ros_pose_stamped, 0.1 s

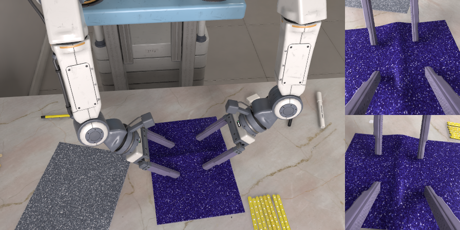R 700 32 776, -4 71 -70, 100 6 0, 79. L 683 120 777, 4 -71 -70, -100 -5 0, 80. Camera 1120 -5 1475, -63 6 -78, 9 100 0
right_pose: {position: {x: 0.6999, y: 0.0322, z: 0.7762}, orientation: {x: -0.633, y: -0.670, z: -0.267, w: 0.282}}
right_gripper: {position: 0.0795}
left_pose: {position: {x: 0.6830, y: 0.1196, z: 0.7773}, orientation: {x: 0.670, y: -0.635, z: 0.279, w: 0.266}}
left_gripper: {position: 0.0800}

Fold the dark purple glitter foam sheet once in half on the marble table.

right_pose: {position: {x: 0.7000, y: 0.0314, z: 0.7701}, orientation: {x: -0.636, y: -0.670, z: -0.263, w: 0.279}}
right_gripper: {position: 0.0800}
left_pose: {position: {x: 0.6945, y: 0.1196, z: 0.7784}, orientation: {x: 0.670, y: -0.636, z: 0.277, w: 0.263}}
